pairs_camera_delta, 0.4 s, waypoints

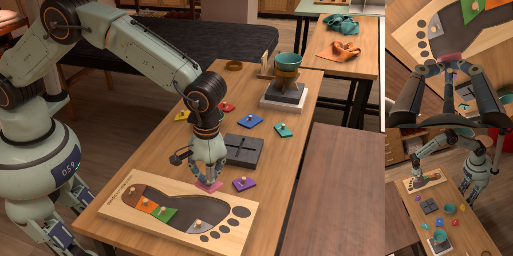R 39 130 846, 5 81 59, -12 -58 80, 6, tips 0 -8 145, 9 6 146, -11 6 146. Base. Camera 1570, -7 -81 -58

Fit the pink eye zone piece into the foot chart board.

position x=+4 y=+59 z=-3 rotation rx=-0.6 ry=-4.2 rz=-3.4 grip=-6 thumb thumb_x=+0 thumb_y=+12 thumb_z=-7 index index_x=-21 index_y=-9 index_z=-13 middle middle_x=+21 middle_y=-10 middle_z=-13
